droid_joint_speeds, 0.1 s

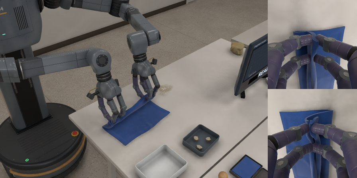R joints 77 8 -90 83 60 -82 -104, 690 142 797, 31 1 -95, -95 -3 -31, 2, tips 22 -14 174, 22 7 172, -22 6 172, -22 -6 172. L joints 52 65 -53 93 -113 76 26, 675 349 796, 31 1 -95, 95 3 31, 0, tips 22 13 173, 22 -7 172, -22 -10 172, -22 11 173. Torso joints 530. Camera 1358 -333 1579, -60 52 -61, 65 76 0

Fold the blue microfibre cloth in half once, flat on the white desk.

[-0.03, -0.23, 0.16, -0.61, 0.44, -0.03, -0.45, 1.00, 0.000, 0.000, 0.000, 0.000, 0.000, 0.000, 0.000, 0.000, 0.000, 0.000, 0.000, 0.000, 0.23, -0.42, -0.08, -0.54, 0.02, 0.49, -0.24, 1.00, 0.000, 0.000, 0.000, 0.000, 0.000, 0.000, 0.000, 0.000, 0.000, 0.000, 0.000, 0.000, 0.000]
